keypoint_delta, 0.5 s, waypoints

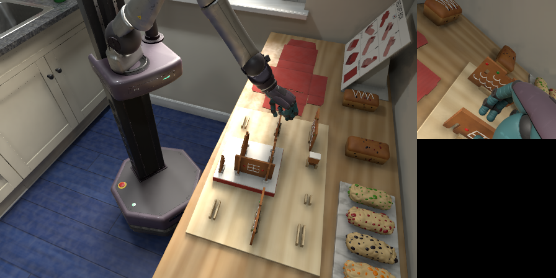R 258 684 733, 6 100 -2, 95 -6 -31, 28, tips 15 26 124, 24 69 125, 6 69 125, -10 40 66, -22 39 59. Base. Camera 1612, -1 74 67, 100 1 0

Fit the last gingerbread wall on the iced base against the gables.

R500507501513499496488500504t500506500i500493500m500491500r500500501l501500501
